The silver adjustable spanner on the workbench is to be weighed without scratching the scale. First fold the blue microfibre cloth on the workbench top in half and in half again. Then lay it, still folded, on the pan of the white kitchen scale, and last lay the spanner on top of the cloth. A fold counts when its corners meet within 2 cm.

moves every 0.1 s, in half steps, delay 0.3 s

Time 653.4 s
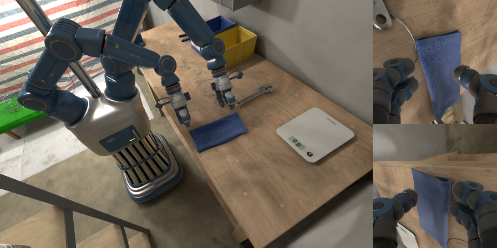C553 R474638359520583449481555581040t500468616i516530618m485530617e396554380 L523639378520583449517445418046t500535616i515467617m485467617e460540422

R424468464526524498500 L501478489523528494500
R425470467523524499500 L501480489523528494500
R428470469521522500500 L499482488522528496500
R432472471519522499500 L497486485520530497500
R434476472516524499500 L492490480517532498500
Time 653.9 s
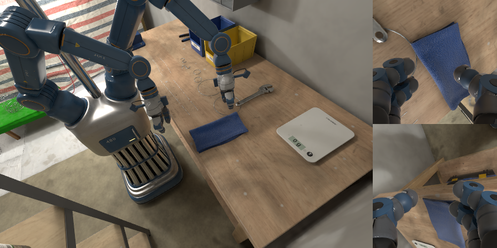C553 R454629350514593465502535594040t500468616i516531618m485530617e379540367 L524633376513593465492465407046t500535616i515466617m485467617e457539416

R435476473515522501500 L492492477515534497500
R439478475514522503500 L490496477513534498500
R441480475512522502500 L486498475513534498500
R442480476511522501500 L484498474512534499500
R443480479511520501500 L484498474510534498500
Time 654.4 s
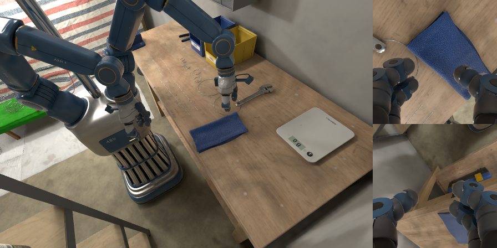C553 R436622342508597478522520595040t500468616i516531618m485530617e363533359 L522631370507597477463481409046t500535616i515466617m485467617e457540410

R443482479511520501500 L485498472510534498500
R443482479511520501500 L485500472512534499500
R444482477510522503500 L487500473512534499500
R444480477510522503500 L487500473510536498500
R441480478512520502500 L484500474510536498500
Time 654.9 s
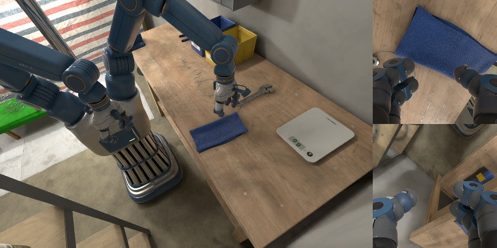C553 R420617336504599487540511591040t500468616i516531618m485530617e350529357 L518630363502599486435491425046t500535616i515466617m485467617e457542404

R443482479512520502500 L484498474512534499500
R446484478511520501500 L486500475512532499500
R453484482508518502500 L487500477509530500500
R464488488506514501500 L491500484506522501500
R475492491504510500500 L494498490503514499500
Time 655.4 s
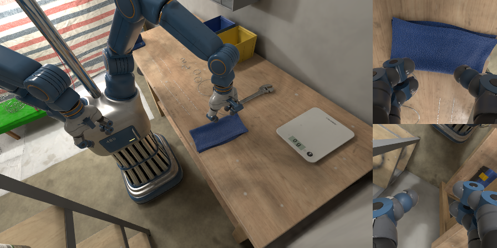C553 R405612330501600496557502582040t500468616i516531618m485530617e337527356 L515630355500600496414498449046t500535616i515466617m485467617e457544398

R487496495 L496500495503508499500
hold
L500500500500500500500
hold
L499502502
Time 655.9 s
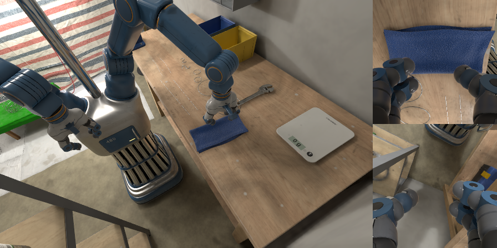C553 R399611328501600500563500577040t500468616i516531618m485530617e333527356 L513631352500600500408500461046t500535616i515466617m485467617e457545395

L498516504
R500498500 L495534506501502498500
L493550510
L492556511499504497500
L493556510499504497500
L495550506
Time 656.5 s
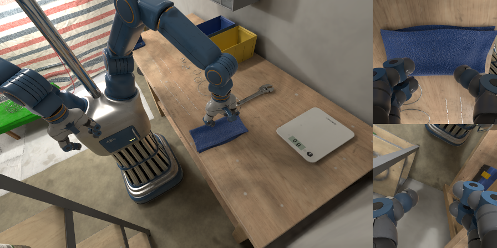C553 R399610328500600500563500577040t500468616i516531618m485530617e333527356 L512636353501600501408501461046t500535616i515466617m485467617e458546395

L496542503501500498500
L499532502
L499516502
hold
L500498500
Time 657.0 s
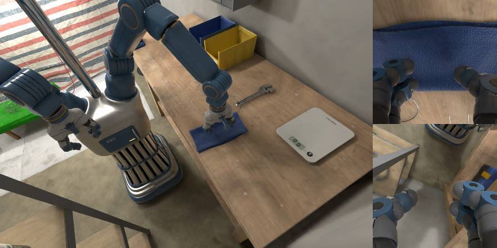C553 R399610328501600500563500577040t500468616i516531618m485530617e333527356 L511650355502600501407502463046t500535616i515466617m485467617e460550392

hold
L500500500
L500506500
L499514502
L499516502
L500514500
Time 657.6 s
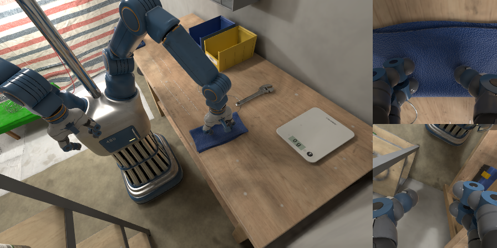C553 R399610328501600500563500577040t500468616i516531618m485530617e333527356 L511651355502600501407502463046t500535616i515466617m485467617e460550391

L500512500
hold
Lt500500501i501500500
hold
hold
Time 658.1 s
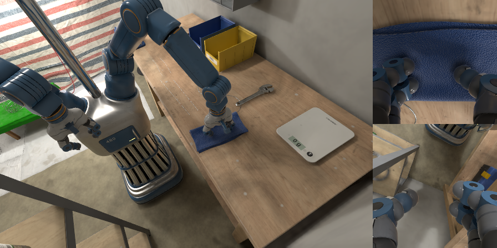C553 R399610328501600500563500577040t500468616i516531618m485530617e333527356 L511653355502600500407502463046t500535616i515466617m485466617e461551391

L501510503t500496500i500504500m500504500
L501508503
Li500504500m500504500
L500508500501500498500t500496500i500504500m500504500
Lt500496500i500504500m500504500
Lt500496500i500505500m500504500
L501508503t500496500m500504500
L501508503501500498500t500496500i500505500m500505500
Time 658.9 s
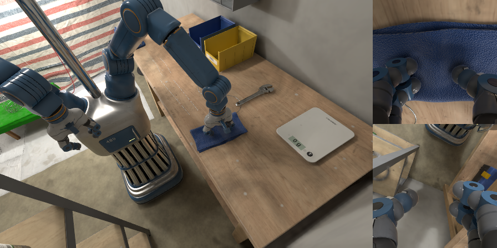C553 R399610328501600500563500577040t500468616i516531618m485530617e333527356 L511653355502600500407502463038t500531615i515471617m485471617e461551391

Lt500496500i500505500
Lm500505500
L501508503503500499500t500496500i500505500m500505500
Li500505500m500505500
Lt500496501i500505500m500505500
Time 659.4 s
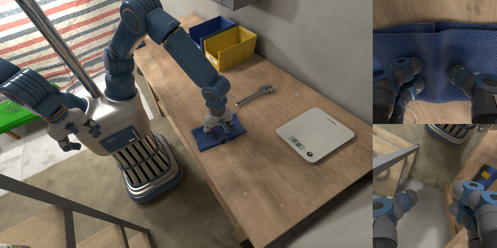C553 R399610328501600500563500577040t500468616i516531618m485530617e333527356 L511653355503600500407503463029t500527615i515476617m485476617e461551391

Li500505500m500505500
Lt500496501i500505500m500505500
Lt500495500i500506500m500505500
Lt500495500i500506500m500505500
Lt500495500i500507502m500506501
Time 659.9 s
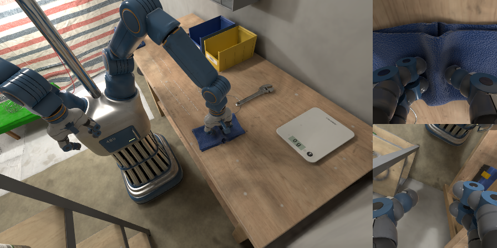C553 R399610328501600500563500577040t500468616i516531618m485530617e333527356 L511653355503600501407503463019t500523616i515482618m485481618e460551391

Lt500495500i500508501m500507502
Lt500495500i500508500m500508501
Lt500495500m500507500
Lt500494500i501505499m500506499
Lt500499499m499500500
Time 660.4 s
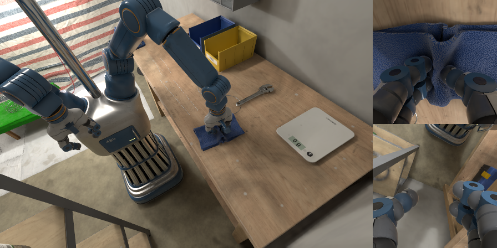C553 R399610328501600500563500577040t500468616i516531618m485530617e333527356 L511652355504600501407504463006t500517616i515489620m485488620e460551391

Lm500499500
Li500504498
Li500501500
Lt500492496i500503498m500503498
Lt500487493i501508496m500507496
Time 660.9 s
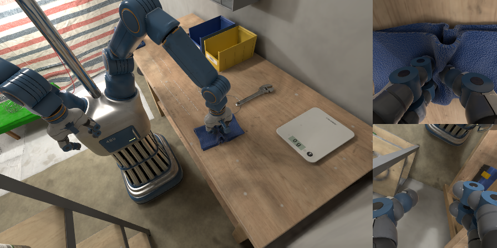C553 R399610328501600500563500577040t500468616i516531618m485530617e333527356 L511652355504600501407504463002t500517617i515492620m485493619e460551391

Lt500484490i501512493m500511494
hold
Lt500485491
hold
L498506499
L498488499
L498466499
L497446501
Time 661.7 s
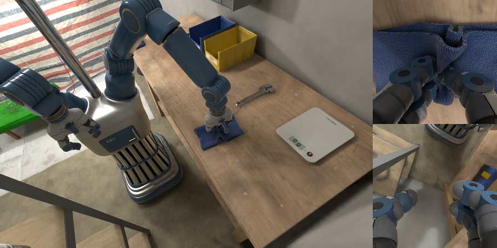C553 R399610328501600500563500577040t500468616i516531618m485530617e333527356 L511652355504600501407504463000t500515616i515493619m486494619e460551391

L497436501
L500436500498496499500
L505442498497490501500
L506458497495480502500
L509474496493470501500
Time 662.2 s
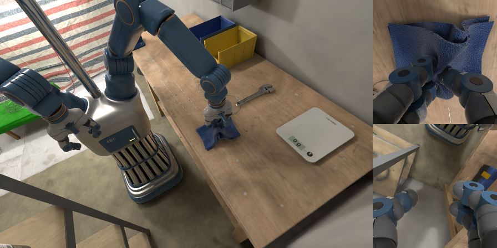C553 R399610328501600500563500577040t500468616i516531618m485530617e333527356 L511639355504600501408504462000t500514616i515494619m486494619e456545395

L509486496493466501500
L509494496493466501500
L509496496490466502500
L510494494490466502500
L511494497491464500500
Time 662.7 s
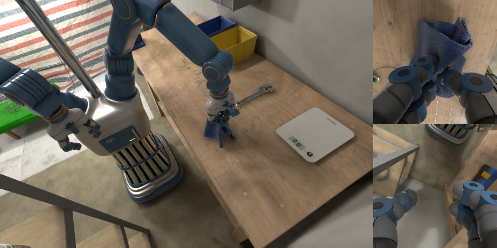C553 R399610328501600500563500577040t500468616i516531618m485530617e333527356 L513632354503600496421500439000t500514616i516494619m486494619e455543397

L509496496491464500500
L509496496490466502500
L512496495490466502500
L512494495491464500500i498509495
L509494496493464501500
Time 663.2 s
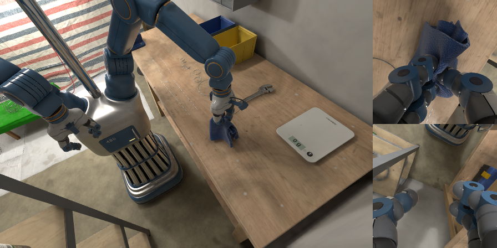C553 R399610328501600500563500577040t500468616i516531618m485530617e333527356 L516631352505599488445493417000t500514616i517495618m486494619e455543397

L509494496492466503500
L510496494490466502500
L509496496491466500500t500484491i498510494m499512493
L509496496491466500500
L509494496491464500500
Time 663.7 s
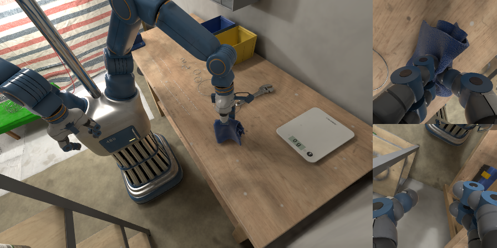C553 R399610328501600500563500577040t500468616i516531618m485530617e333527356 L519630351509598482475485404000t500514616i517495618m486494619e454543396

L509496496490464502500
L509496496492466503500t500484490i498511493
L509496496493466501500
L510494494491466500500m498514492
L509494496491464500500
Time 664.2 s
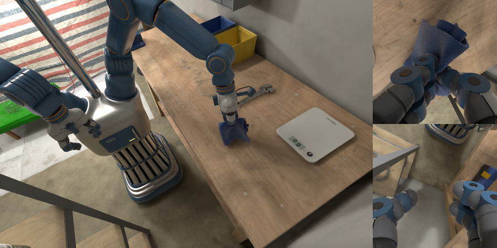C553 R399610328501600500563500577040t500468616i516531618m485530617e333527356 L522629350515596478508477403000t500513616i518495618m486493619e453542395

L509494496491464500500
L510494494490466502500
L510496494490466502500
L510496494493466501500
L509496496493464501500
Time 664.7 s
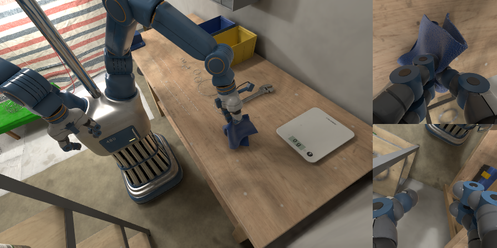C553 R399610328501600500563500577040t500468616i516531618m485530617e333527356 L524627348522595476539469413000t500513616i518496618m487493619e451542393

L510494494489466499500
L510496494488466498500
L512498495485468494500
L513502493482472486500
L514504491480478483500
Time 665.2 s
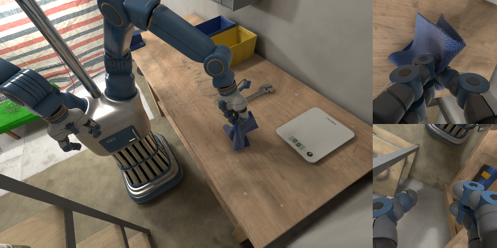C553 R399610328501600500563500577040t500468616i516531618m485530617e333527356 L527627346530592476565462434000t500513616i519496618m487493619e448542389

L514506491480486478500i496510494
L514510491480492474500
L513512493479496471500
L512512495479498471500
L511512497480498469500
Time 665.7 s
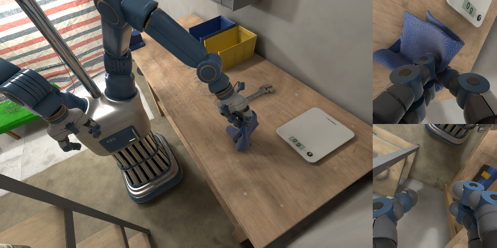C553 R399610328501600500563500577040t500468616i516531618m485530617e333527356 L531628344550580467566440455000t500513617i519496617m486493619e448541392

L507512499482500470500
L490518506484500475500
L475530514488502485500
L461538522
L456542529t500483489
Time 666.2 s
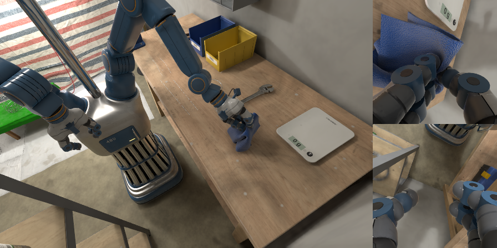C553 R399610328501600500563500577040t500468616i516531618m485530617e333527356 L532633344569558456548418468000t500513617i519497617m486493619e460544406

L456538529503500504500
L458536528505500507500
L461532527508500511500
L464530526509500514500
L468526522507500513500
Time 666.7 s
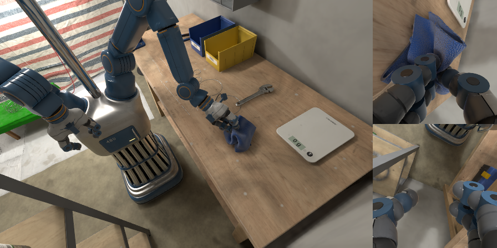C553 R399610328501600500563500577040t500468616i516531618m485530617e333527356 L521643351568557455547418468000t500513617i519497617m486493619e463545408

L475520516506498510500
L485510510
hold
hold
hold
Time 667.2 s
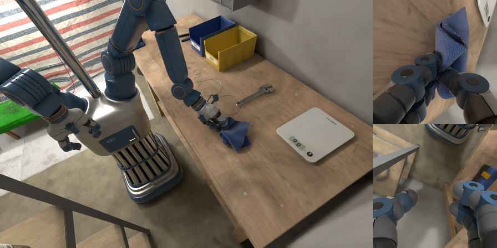C553 R399610328501600500563500577040t500468616i516531618m485530617e333527356 L514649356563566459555425464000t500513617i519497617m486493619e462544409

L502488501506500505500
L502476501510500512500
L499464502512500520500
L499458502516500525500
L496464498515502524500
L495472493509504516500
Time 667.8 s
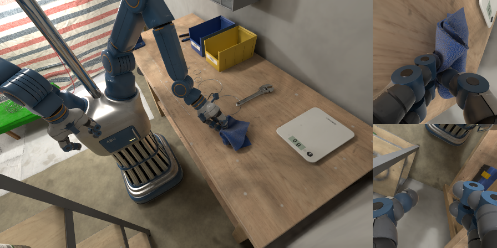C553 R399610328501600500563500577040t500468616i516531618m485530617e333527356 L514646356559572462560430460000t500513617i519497617m486493619e457540410

L498476495507502513500e434492424
L502472496506502510500e430500418
L500466496509504509500e437506426
L496456495515508515500
L490446493519512519500
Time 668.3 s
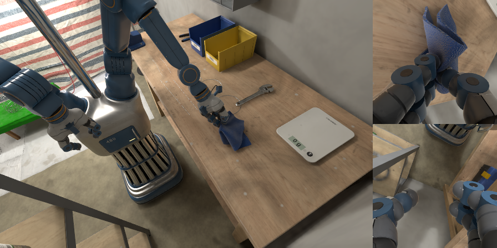C553 R399611328500600500563500577040t500468616i516531618m485530617e333527356 L513638355544584469569446452000t500513617i519497617m486493619e440535394

L486442488521518520500
L481442488520522517500
L481444488520524517500
L481444485519526519500
L481444485519526519500
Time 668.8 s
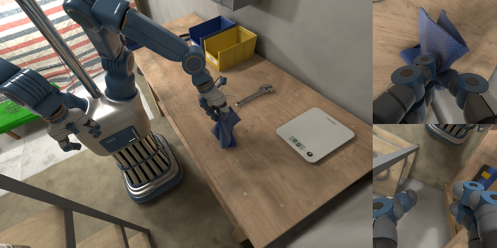C553 R399610328501600500563500577040t500468616i516531618m485530617e333527356 L511624352528593478569465437000t500512617i519496617m485493619e428538381

L481444485520524517500
L482448486518522516500
L484452487517522516500i497511493
L488462489511518513500
L490474493509512509500
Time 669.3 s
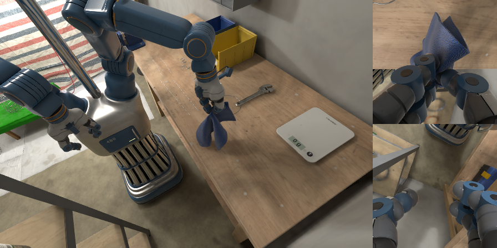C553 R399610328501600500563500577040t500468616i516531618m485530617e333527356 L505608348509599492556488418000t500512617i518496618m483494619e430540379

Lm502513492
L498496499
hold
hold
hold
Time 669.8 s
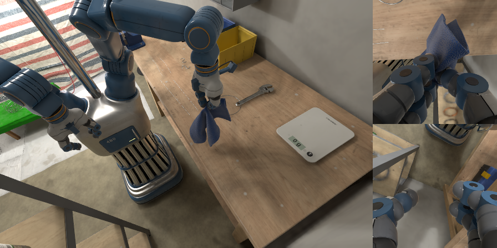C553 R399610328501600500563500577040t500468616i516531618m485530617e333527356 L503601346500600500547500412000t500512616i518495618m483494619e432542378

hold
hold
hold
hold
hold
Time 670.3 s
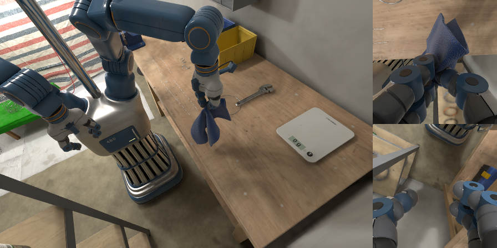C553 R399610328501600500563500577040t500468616i516531618m485530617e333527356 L503601346500600500547500412000t500512616i518495618m483494619e432542378

hold
hold
hold
hold
hold
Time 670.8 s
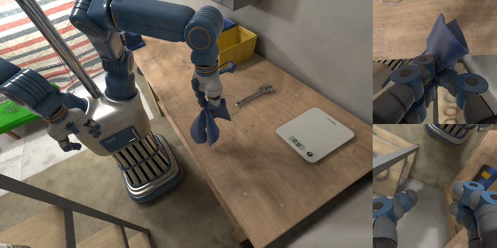C553 R399610328501600500563500577040t500468616i516531618m485530617e333527356 L503601346500600500547500412000t500512616i518495618m483494619e432542378

hold
hold
hold
hold
hold
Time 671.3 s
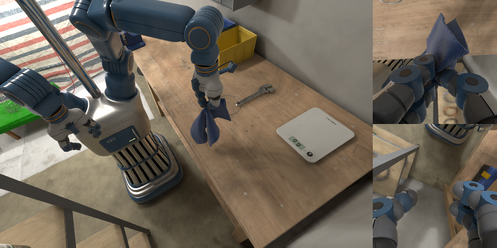C553 R399610328501600500563500577040t500468616i516531618m485530617e333527356 L503601346500600500547500412000t500512616i518495618m483494619e432542378

hold
L500500500498504495500
L502500501498510487500
L504500502497514480500
L505500503494516477500
L504500500493518474500
L506500501494520472500
L506500501494520472500
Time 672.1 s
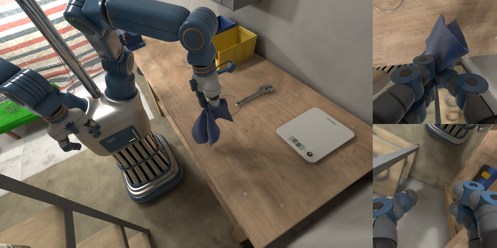C553 R399610328501600500563500577040t500468616i516531618m485530617e333527356 L503601346511599497539493408000t500512616i518495618m483494619e427538380

L506500501493520471500
L504500502493520469500
L504500502495520470500
L506500501494520472500t500483489i497513492m502514491
L506502501493520471500
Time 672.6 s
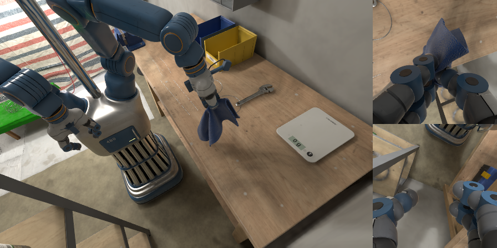C553 R399610328500600500563500577040t500468616i516531618m485530617e333527356 L505601346534593487518480404000t500512616i518495618m482494619e418532387

L505502503493520471500
L505502503494520472500
L506502501494520472500
L507502499493520471500
L506500501493520471500
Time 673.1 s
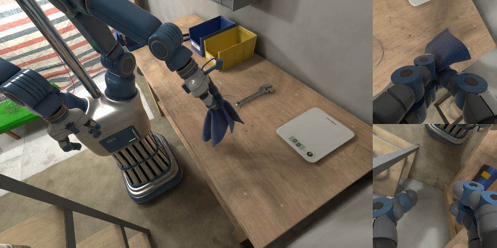C553 R399610328501600500563500577040t500468616i516531618m485530617e333527356 L507602346554580473493473404000t500512617i518495618m482495618e414528396

L505500503494520472500
L506502501494520472500
L506502501493520471500
L508502502493520471500
L508502502493520471500
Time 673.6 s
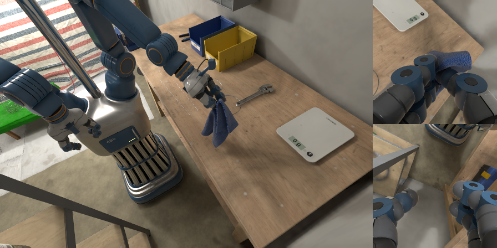C553 R399610328501600500563500577040t500468616i516531618m485530617e333527356 L508603347566562457467473410000t500512617i518495618m482495618e421525407

L508502502493520471500
L506500501493520471500
L506500501495522470500
L506500501494522472500
L506502501493520471500
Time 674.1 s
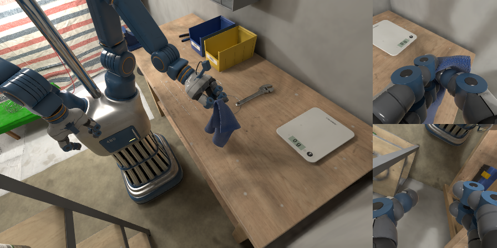C553 R399610328501600500563500577040t500468616i516531618m485530617e333527356 L510603347570539441444479420000t500512617i518495618m481496618e433527415

L506502501493520471500
L506502501493520474500
L505502503494518477500
L505500503496512482500
L504500502498508487500
